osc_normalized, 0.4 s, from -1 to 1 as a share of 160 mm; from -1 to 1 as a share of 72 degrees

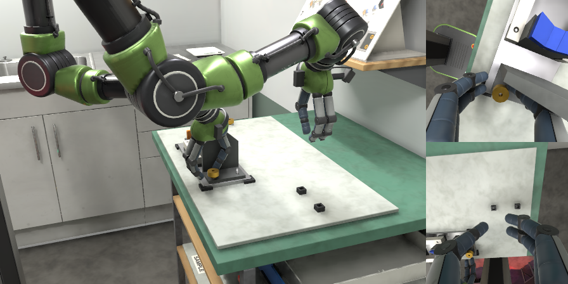R 588 -57 164, 0 0 -100, 2 -100 0, 27, tips 0 -23 145, 12 21 146, -12 22 146. L 391 77 50, -4 17 -98, 97 26 0, 31, tips 0 25 146, 12 -22 146, -12 -24 147. Base. Camera 149 -814 487, 26 89 -37, 96 -29 -3

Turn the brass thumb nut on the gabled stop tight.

[0.001, -0.003, -0.001, 0.000, 0.000, 0.000, 0.57, 0.000, 0.000, 0.000, 0.000, 0.000, 0.000, 0.000, 0.000, 0.000, 0.120, -0.181, -0.002, 0.000, 0.000, 0.000, 0.50, 0.000, 0.000, 0.000, 0.000, 0.000, 0.000, 0.000, 0.000, 0.000, 0.000, 0.000, 0.000]
